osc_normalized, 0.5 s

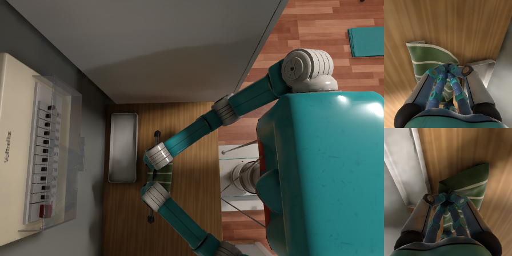R 493 -101 75, 25 -3 -97, -61 77 -18, 1, tips 0 -10 124, 6 0 124, 0 4 127, -7 0 125. L 506 27 75, 25 -3 -97, 75 64 18, 3, tips 0 10 124, 9 0 126, 0 -6 127, -6 0 125. Base. Camera 337 -31 1111, -1 -18 -98, -100 5 0

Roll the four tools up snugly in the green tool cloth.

[0.011, -0.004, -0.274, 0.020, 0.144, -0.001, 1.00, 0.000, 0.000, 0.000, 0.000, 0.000, 0.000, 0.000, 0.000, 0.000, 0.000, 0.000, 0.000, 0.008, 0.000, -0.274, 0.014, 0.146, 0.001, 1.00, 0.000, 0.000, 0.000, 0.000, 0.000, 0.000, 0.000, 0.000, 0.000, 0.000, 0.000, 0.000, 0.000, 0.000, 0.000]
